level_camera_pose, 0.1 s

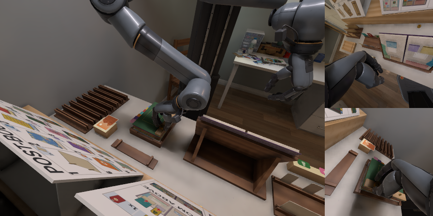R 28 429 411, 0 100 0, -76 0 65, 19, tips 17 27 124, 25 61 124, 6 63 125, -13 40 67. L 385 242 409, -13 90 43, -42 -44 79, 10, tips 17 -33 124, 25 -60 124, 6 -61 125, -14 -61 121. Base. Camera 513, 5 64 77, 100 -8 0
R507607353500600500424500565019t500500500i500500500m500500500r500500500 L596560352487590543458456579010t500500500i500500500m500500500r500500500 B500500500

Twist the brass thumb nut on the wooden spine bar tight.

R507607353500600500424500565002t501507498i500500499m500500499r500500497 L596560352487590543458456579011m500501499
